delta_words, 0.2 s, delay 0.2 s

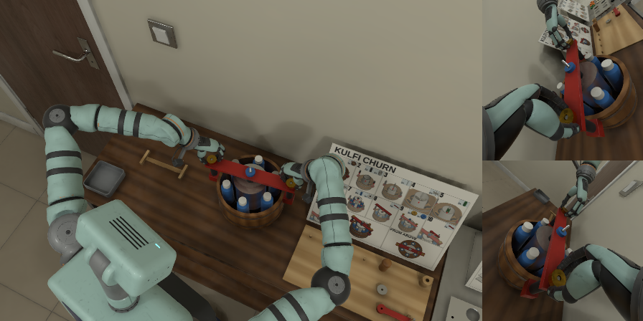R 108 1147 588, 0 100 0, -74 0 67, 29, tips 12 17 104, 17 60 105, 3 59 105. L -132 1147 675, 0 100 0, -98 0 -22, 28, tips 16 -18 105, 18 -60 106, 3 -58 105. Base. Camera 1352, -3 86 50, 100 4 0

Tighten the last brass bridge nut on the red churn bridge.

R right 0 open 13t500495500i500506500m500508500 L up 1 tipaway 0 open 15t497507500i500493500m500491500 B500500500
